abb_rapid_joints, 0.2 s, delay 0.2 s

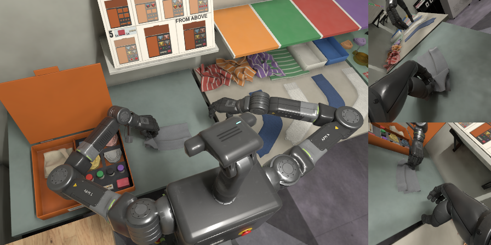R joints 102 78 -100 136 -103 46 -162, 375 -196 938, 7 8 -99, 71 70 11, 45, tips 15 17 125, 21 77 125, 4 77 125, -13 78 122, -28 79 109. L joints 68 43 -71 98 100 -65 -50, 439 99 837, -1 -4 -100, 9 99 -4, 0, tips 16 -42 122, 20 -57 125, 4 -55 124, -12 -53 122, -28 -55 109. Torso joints 250. Base. Camera -114 215 1901, 46 -23 -86, -34 -94 7
T_ROB_R: MoveAbsJ [102.0,78.1,-99.6,136.1,-103.0,45.6,-161.5], vmax, fine, tool0;
T_ROB_R: g_MoveTo 45.3;
T_ROB_R: Set_thumb [14.7,16.9,124.7];
T_ROB_R: Set_index [20.7,77.3,125.3];
T_ROB_R: Set_middle [3.8,77.1,125.5];
T_ROB_R: Set_ring [-12.7,77.9,121.7];
T_ROB_R: Set_little [-27.5,79.3,108.8];
T_ROB_L: MoveAbsJ [67.7,43.3,-70.7,98.3,100.1,-65.5,-49.7], vmax, fine, tool0;
T_ROB_L: g_MoveTo 0.0;
T_ROB_L: Set_thumb [16.1,-42.0,121.6];
T_ROB_L: Set_index [20.2,-57.0,124.5];
T_ROB_L: Set_middle [3.8,-54.9,123.8];
T_ROB_L: Set_ring [-12.5,-53.1,122.0];
T_ROB_L: Set_little [-27.6,-54.8,109.4];
Set_torso [249.8];
Set_base [0.0,0.0,0.0];

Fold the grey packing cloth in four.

T_ROB_R: MoveAbsJ [101.7,78.0,-99.8,136.0,-103.4,45.2,-161.4], vmax, fine, tool0;
T_ROB_R: g_MoveTo 45.1;
T_ROB_R: Set_thumb [14.8,16.6,124.7];
T_ROB_R: Set_index [20.7,77.3,125.2];
T_ROB_R: Set_middle [3.8,77.1,125.4];
T_ROB_R: Set_ring [-12.7,78.0,121.7];
T_ROB_R: Set_little [-27.5,79.4,108.8];
T_ROB_L: MoveAbsJ [69.5,43.2,-71.2,99.1,100.9,-66.0,-48.2], vmax, fine, tool0;
T_ROB_L: Set_thumb [17.2,-52.0,117.5];
T_ROB_L: Set_index [20.5,-49.7,122.2];
T_ROB_L: Set_middle [3.9,-52.7,122.9];
T_ROB_L: Set_ring [-12.5,-52.9,122.0];
T_ROB_L: Set_little [-27.5,-54.7,109.4];
Set_torso [251.8];
Set_base [0.1,0.0,0.0];
